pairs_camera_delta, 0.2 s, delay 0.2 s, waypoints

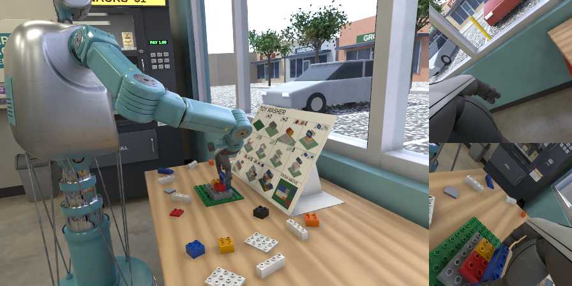R 33 117 893, 8 96 25, -32 -22 92, 38, tips 15 10 124, 15 83 125, 7 45 63. L -317 -150 1309, 7 97 24, -73 21 -65, 96, tips 15 12 123, 21 -106 124, 4 -106 125. Base. Camera 385, -7 -97 -24

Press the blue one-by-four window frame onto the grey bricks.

R: position x=+0 y=+2 z=+2 rotation rx=-0.5 ry=+0.0 rz=+0.1 grip=-16 thumb thumb_x=+2 thumb_y=+28 thumb_z=-5 index index_x=+2 index_y=-26 index_z=-4 middle middle_x=+0 middle_y=+0 middle_z=+0 | L: position x=+0 y=+0 z=+0 | base forward=+0 left=+0 turn_left=+0.0
